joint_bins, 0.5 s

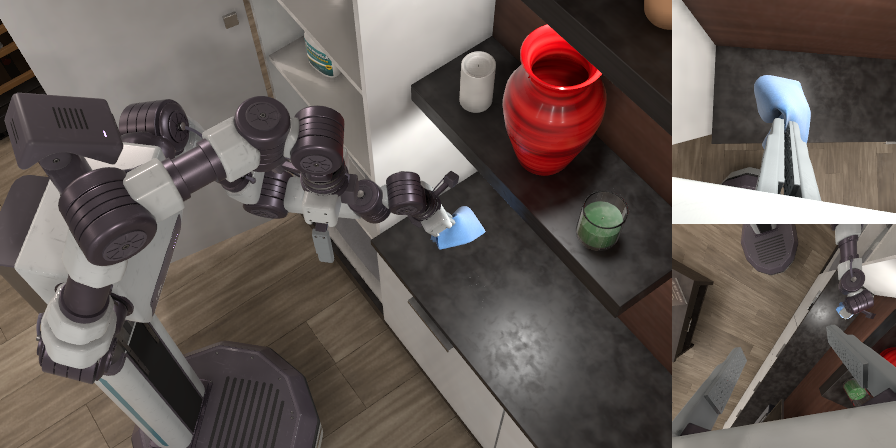R joints 161 -9 -137 80 -35 78 -171, 445 32 851, 0 0 -100, 0 100 0, 104. L joints 19 13 -5 88 16 -83 20, 598 352 324, 40 26 -88, 54 -84 0, 4. Torso joints 912. Camera 685 -598 2037, -17 46 -87, 98 19 -9

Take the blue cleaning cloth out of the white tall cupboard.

127 130 130 133 129 123 131 255 127 127 129 125 128 132 127 0 92
